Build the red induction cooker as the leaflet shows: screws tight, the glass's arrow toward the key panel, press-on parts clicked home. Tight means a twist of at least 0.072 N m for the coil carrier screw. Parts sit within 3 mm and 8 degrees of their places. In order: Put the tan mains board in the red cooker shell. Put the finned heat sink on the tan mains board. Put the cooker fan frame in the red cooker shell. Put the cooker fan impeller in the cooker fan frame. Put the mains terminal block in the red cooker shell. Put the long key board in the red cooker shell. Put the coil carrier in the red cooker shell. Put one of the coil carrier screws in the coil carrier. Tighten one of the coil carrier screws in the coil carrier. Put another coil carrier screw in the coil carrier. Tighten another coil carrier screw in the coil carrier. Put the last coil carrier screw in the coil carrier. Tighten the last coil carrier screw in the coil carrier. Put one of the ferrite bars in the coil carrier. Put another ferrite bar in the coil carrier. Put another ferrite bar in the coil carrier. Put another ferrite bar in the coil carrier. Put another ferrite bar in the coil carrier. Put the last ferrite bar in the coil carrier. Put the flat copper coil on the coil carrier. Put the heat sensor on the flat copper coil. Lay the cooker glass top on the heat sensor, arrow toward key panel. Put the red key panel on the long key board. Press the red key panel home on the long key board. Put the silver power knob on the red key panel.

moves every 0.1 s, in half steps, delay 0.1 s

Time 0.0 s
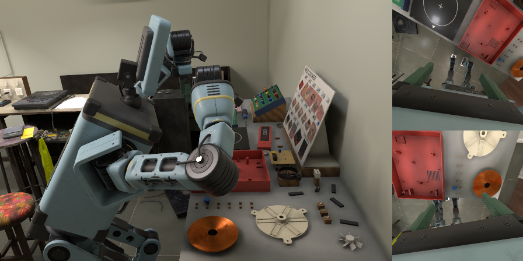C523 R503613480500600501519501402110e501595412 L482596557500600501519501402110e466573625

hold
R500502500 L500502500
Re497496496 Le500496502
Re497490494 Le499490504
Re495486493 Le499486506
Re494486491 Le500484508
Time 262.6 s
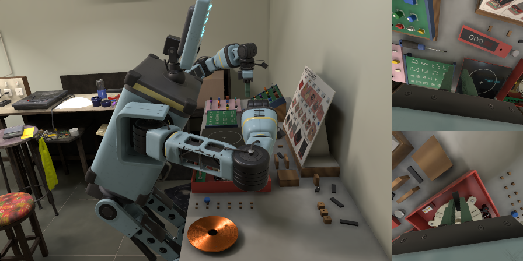C523 R542652514501600499450500413013e528608441 L554623632500600500489500401021e502596683

R476518521502514502500
R489514508
hold
hold
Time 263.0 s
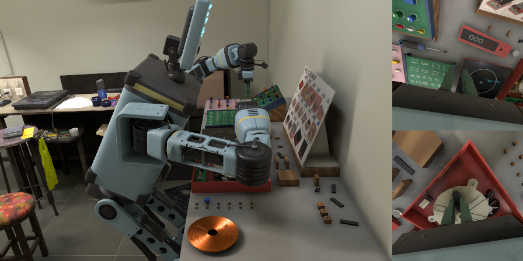C523 R537655519500600500442500418013e529610443 L554623631500600500489500401021e502596683

hold
R500504502
R498510502
R500512502
R502512500
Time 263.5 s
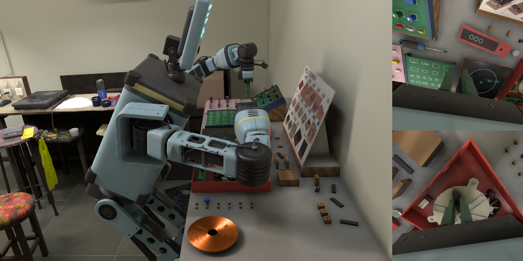C523 R537656519500600500442500418013e529611443 L554623632500600500489500401021e502596683

R504510497
R504510497
R504506497
hold
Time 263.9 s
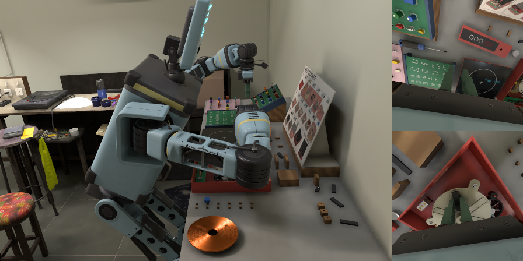C523 R537658519500600500443500418013e529612443 L554623632500600500489500401021e502596683

hold
R502502498
R502500500500500500515
R502500500500500500508
hold
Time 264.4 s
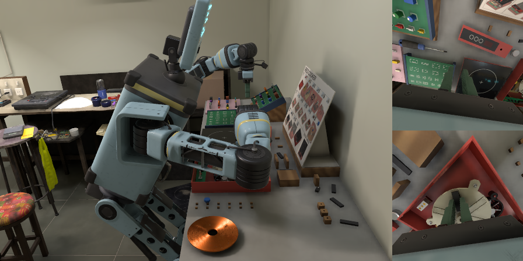C523 R537658519500600500443500418023e528612443 L554623632500600500489500401021e502596683

hold
hold
hold
R502484498
R509468492498502498500
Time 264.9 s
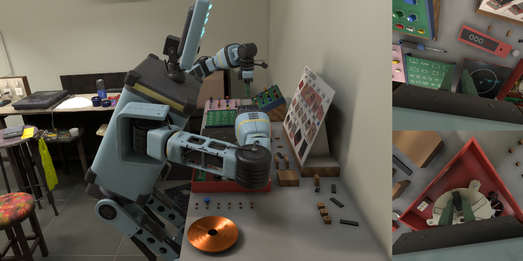C523 R538657519500600500443500418021e529611442 L554623632500600500489500401021e502596683

R534468475496510499500
R563478455495518497500
R578488442493522497500
R584494437493524497500e487482476
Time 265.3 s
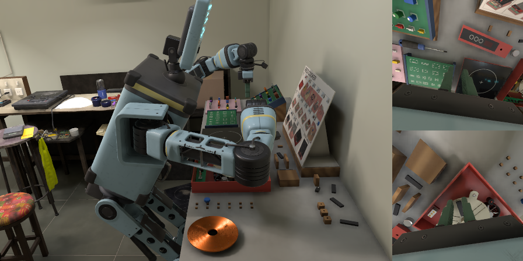C523 R549651510502600496434498425021e527608439 L554623631500600500489500401021e502596683

R587498434493526495500
R589500434491526494500
R587500434491524494500
R589500434493524493500
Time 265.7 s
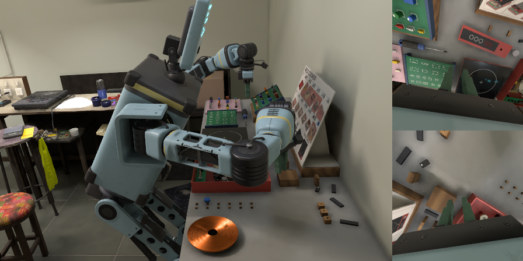C523 R568651496503599490421497439021e525605436 L554623632500600500489500401021e502596683

R589500434493526493500
R589500436493526493500e509488513
R586502439492524491500e509488515
R580506440492522491500e512494520
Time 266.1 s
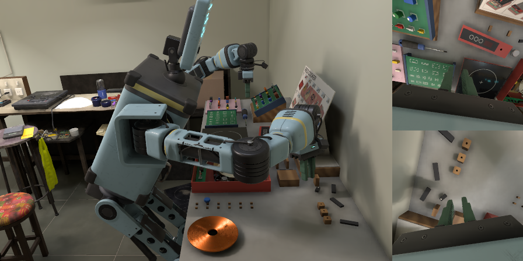C523 R587651482505599484410498456021e527603439 L554623632500600500489500401021e502596683

R571518448495520493500e512500522
R561530456495516495500e516510528
R539536472497510494500e509514517
R519532490e503514507
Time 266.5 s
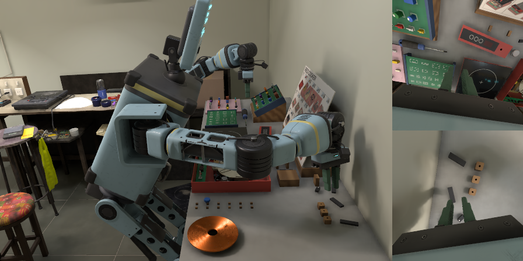C523 R599656472506598481406499467021e529605443 L554623632500600500489500401021e502596683

R506522499
R502508502
hold
hold
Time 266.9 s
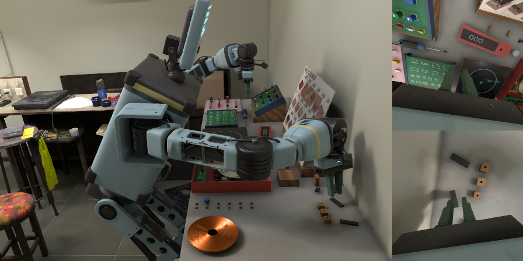C523 R600659472507598481406500467021e529606443 L554623632500600500489500401021e502596683

R504508501498500500500
R509518502
R511528504
R511532504
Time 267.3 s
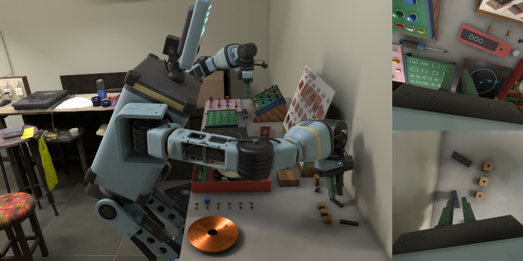C523 R601663472507598480406500467021e530608446 L554623632500600500489500401021e502596683

R507530503
R502522502
hold
R500504500
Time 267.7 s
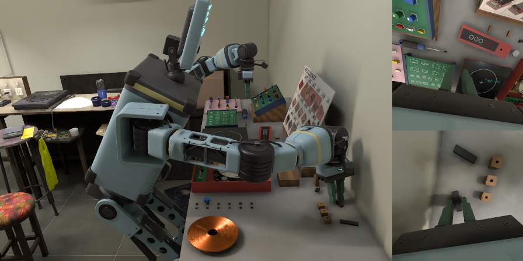C523 R602668473507598480406500467021e531610447 L554623632500600500489500401021e502596683

hold
R500500500500500500479
hold
hold
hold
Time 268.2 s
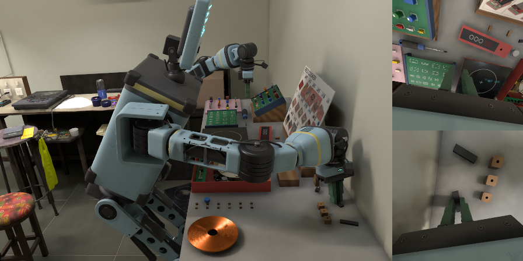C523 R602668473507598480406500467013e531610447 L554623632500600500489500401021e502596683

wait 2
R500482500
R498462502500498500500
R488440512502490502500
R472430526503480504500
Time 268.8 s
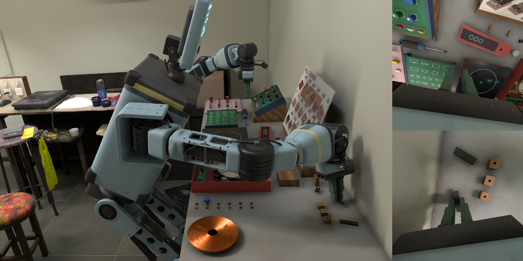C523 R602662473507598480406500466013e531607446 L554623632500600500489500401021e502596683

R453438544503466504500e489468474
R436458557503452506500e484478469
R423480568505444507500e487492474
R418494573505440507500e488502478
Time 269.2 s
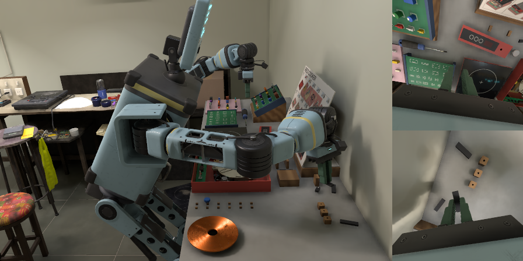C523 R591651483510598485420499440013e528603440 L554623632500600500489500401021e502596683

R417502575505438505500e491506485
R415502577505438503500e494506491
R415500577504438501500e497504496
R417502575502438502500e503504504
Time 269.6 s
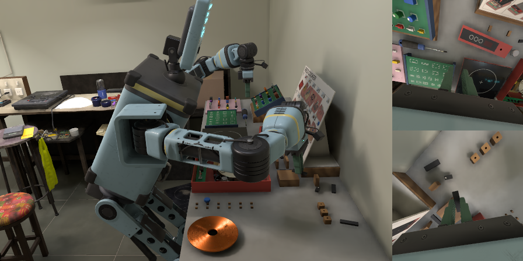C523 R573650499513599493454499411013e526604437 L554623631500600500489500401021e502596683

R417502575502438500500e506504509
R417502575502438498500e509504517
R419500575501438496500e516502528
R420502572501442496500e518504531
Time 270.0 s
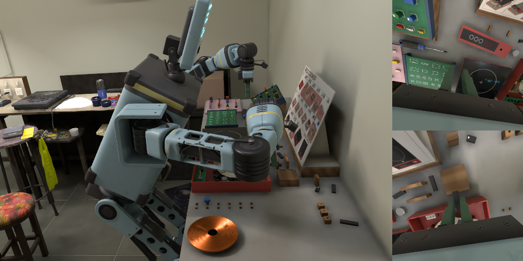C523 R555650515517599500499501400013e528604441 L554623631500600500489500401021e502596683

R425504567501446496500e517504537
R436506559501452496500e516502540
R453516542499464496500
R472522524500480498500
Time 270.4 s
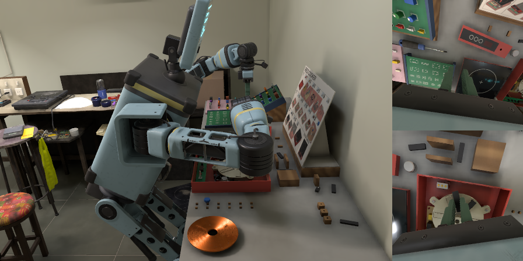C523 R540652529519598507536500407013e532605448 L554623632500600500489500401021e502596683

R490514510
R496504503500498500500
hold
hold
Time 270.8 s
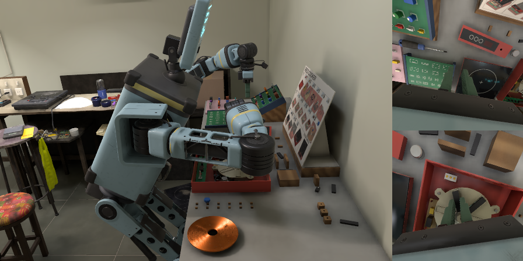C523 R538654531520598508542499409013e532606450 L554623631500600500489500401021e502596683

R502500500
hold
hold
R502500498
hold
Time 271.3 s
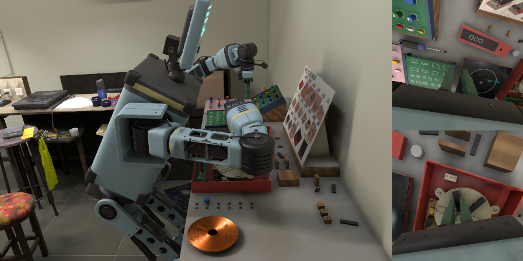C523 R538654531520598508542499409013e532606449 L554623632500600500489500401021e502596683

R502500500
hold
hold
R493506497502498500500
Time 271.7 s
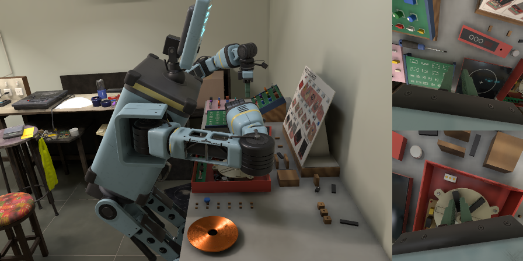C523 R539654531520598508542499409013e532606449 L554623632500600500489500401021e502596683

R489512494502498502500
R493512497
R502512502
R507512505
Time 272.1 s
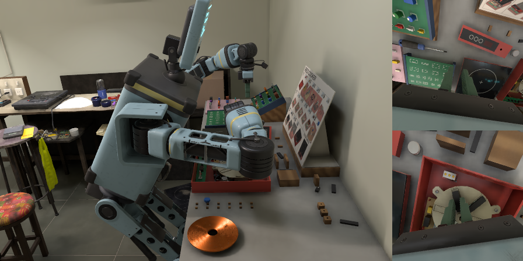C523 R538656530519598509542500409013e532608448 L554623631500600500489500401021e502596683

R507512505
hold
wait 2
R502504502
R502502502502500500514
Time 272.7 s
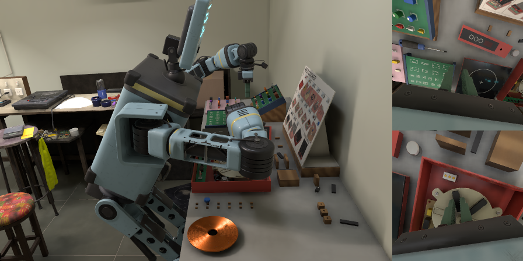C523 R538657530519598509542500409013e532608449 L554623631500600500489500401021e502596683

R502500502502500500508
R502502502
hold
hold
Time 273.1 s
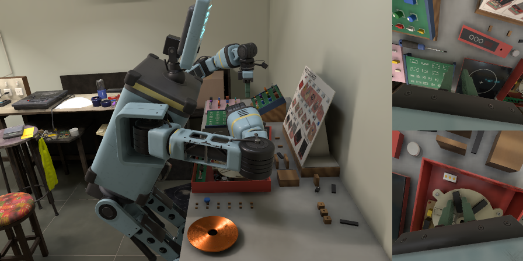C523 R539658531519598510542501409021e532609448 L554623632500600500489500401021e502596683

hold
hold
hold
R498498500
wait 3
R500484500
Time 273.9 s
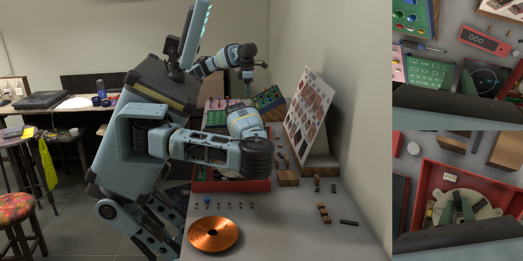C523 R538657531519598510542501409021e532609448 L554623631500600500489500401021e502596683

R505470495500502500500
R525470471500508500500
R544480443498516502500
R557490424498522502500
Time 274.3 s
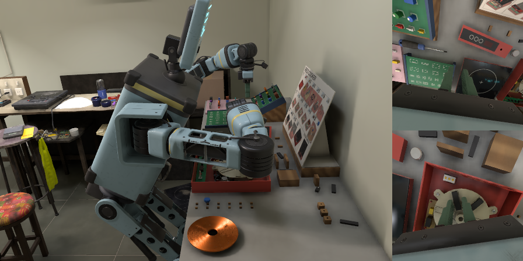C523 R542652527519598509539501408021e529606443 L554623632500600500489500401021e502596683

R562496421500522500500
R564500418500522500500e465494444
R563500416498524502500
R563500416498524502500
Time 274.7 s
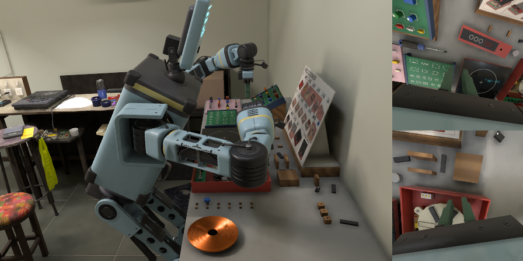C523 R555651509519598505523501403021e522605431 L554623632500600500489500401021e502596683

R564500418500524500500
R564502418500524500500
R566502418498524500500
R566500418498524498500
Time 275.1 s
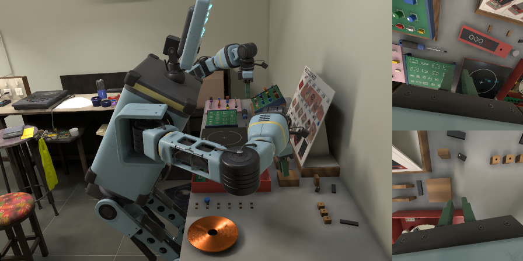C523 R569651491518598502505501400021e517605425 L554623631500600500489500401021e502596683

R563500416500522498500e487492486
R563500416500522498500
R564500418498524498500
R564502418498524498500
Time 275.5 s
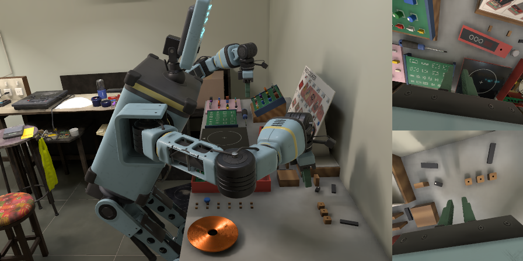C523 R583651473519598498488501401021e515604423 L554623631500600500489500401021e502596683

R564502418500524498500
R560504421500522498500
R557508426498520498500
R551518435498518498500
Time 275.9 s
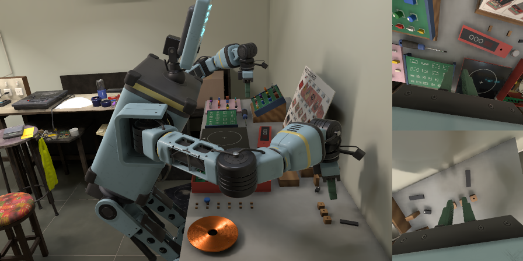C523 R596652456519598495471500404021e517605426 L554623631500600500489500401021e502596683

R543528447500516498500e513502516
R528534468500510498500
R512530488
R504520497
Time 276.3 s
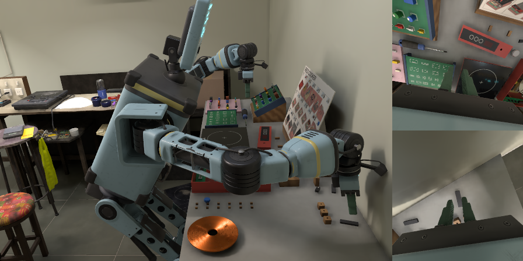C523 R604658446518598493462500408021e520606428 L554623632500600500489500401021e502596683

R500506500500500498500
hold
hold
R500518502
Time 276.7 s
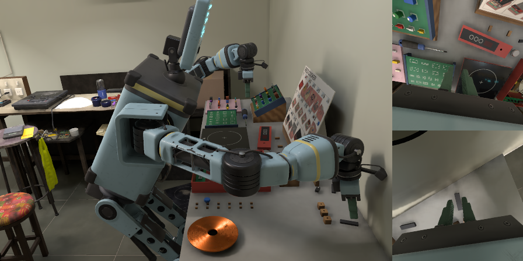C523 R604660446519598492462500408021e519607428 L554623632500600500489500401021e502596683

R500534502
R500538502
R502530500
R500520500
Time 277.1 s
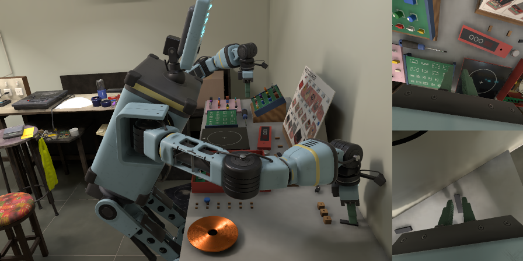C523 R604666447519598492462500408021e519610429 L554623631500600500489500401021e502596683

hold
hold
R500500500498500500479
hold
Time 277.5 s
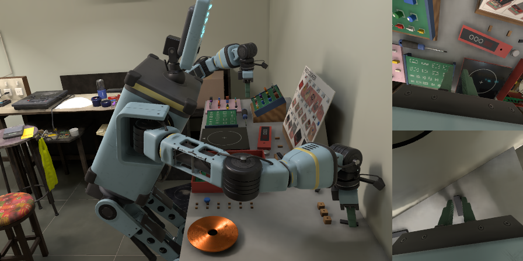C523 R604668446519598492462500408021e519611429 L554623632500600500489500401021e502596683

hold
hold
hold
hold
R500482500
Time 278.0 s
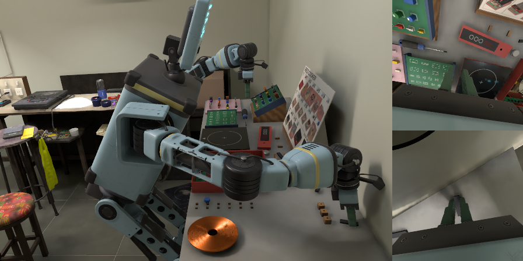C523 R604668447519598491462499408013e520611429 L554623632500600500489500401021e502596683

R498464502500498500500
R490444510500492502500
R476436523501484504500
R457442539501470504500e483470477
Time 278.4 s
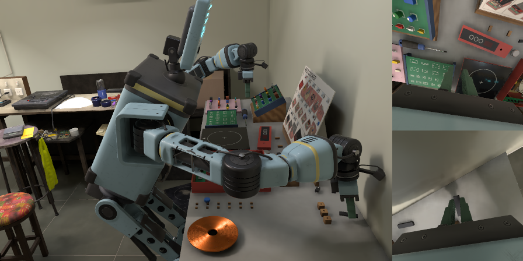C523 R601657449519598493468499405013e519607427 L554623632500600500489500401021e502596683

R439460555499458506500
R427478565500450508500
R424492570500448508500
R422498570502446508500
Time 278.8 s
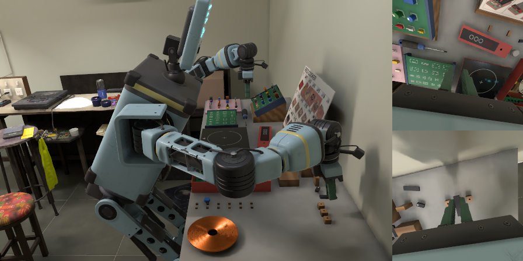C523 R587651462516599498502497400013e513604422 L554623632500600500489500401021e502596683

R422500572502444508500
R420502572501444506500e488498488
R420502572503444506500
R420500572503446504500
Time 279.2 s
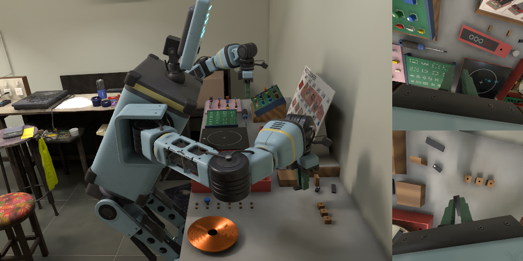C523 R570651477512599504542499409013e511604419 L554623632500600500489500401021e502596683

R422502572503446504500
R420502572505444503500
R420500572504444501500
R422500572504444499500e512500512
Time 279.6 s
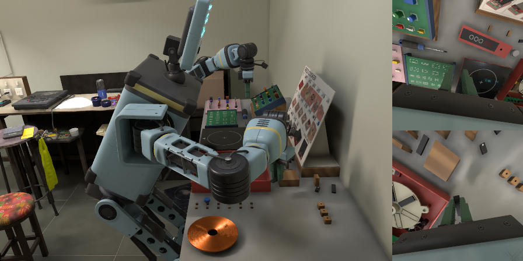C523 R553651492509599510575500433013e511605420 L554623632500600500489500401021e502596682

R422500572506446499500e515498513
R424500570506446499500
R425502567506448499500
R433502562506452497500
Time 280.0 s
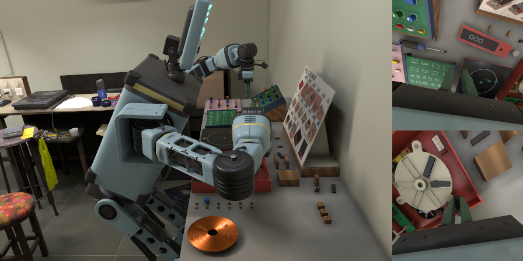C523 R537651507505599516595501468013e516606424 L554623632500600500489500401021e502596683

R439506555506458497500
R457512539506470499500
R476516521504484499500
R489510508502494500500
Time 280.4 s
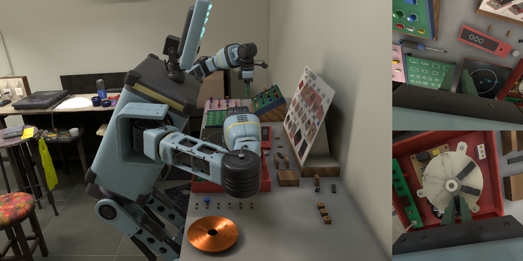C523 R527654516502598520600500491013e519609428 L554623632500600500489500401021e502596683

hold
hold
R501506494
R500512490
R501514494
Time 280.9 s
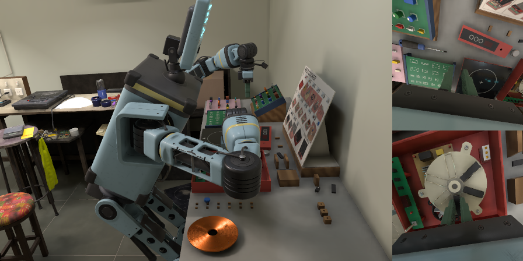C523 R527655516502598521600500491013e518610428 L554623632500600500489500401021e502596683

R501512504
R502512508
R502510508498500498500
R501506504
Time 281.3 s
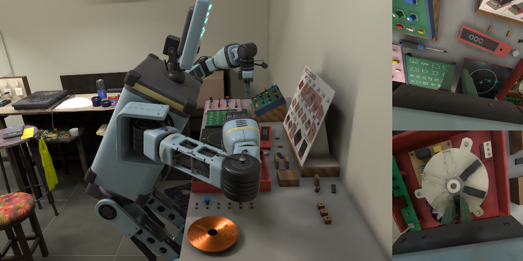C523 R527657516502598520600499491013e519611429 L554623632500600500489500401021e502596683

hold
hold
R501504504
R501500504500500502514
R501500504502500502508
